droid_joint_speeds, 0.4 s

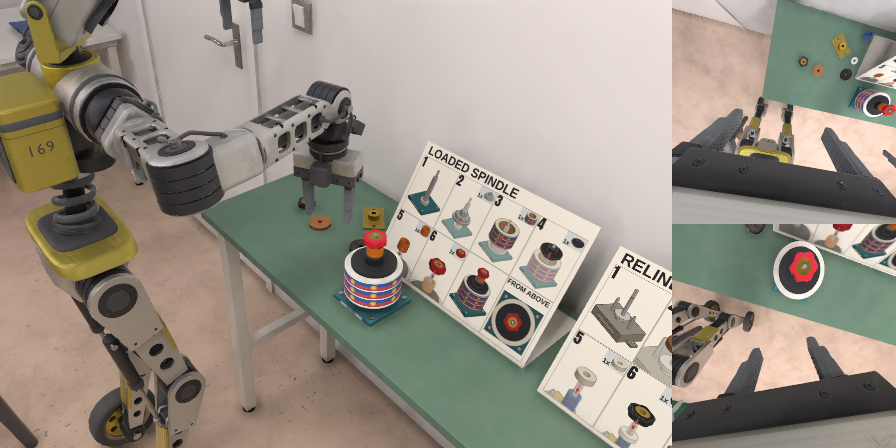R joints 47 106 -42 117 102 -90 166, 292 -452 280, 0 0 -100, 50 -87 0, 62. L joints 129 8 -95 73 -53 101 -112, 404 -12 471, 0 0 -100, 0 -100 0, 110. Torso joints 473. Base. Camera -264 -1153 893, 51 63 -58, 78 -63 0

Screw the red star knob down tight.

done
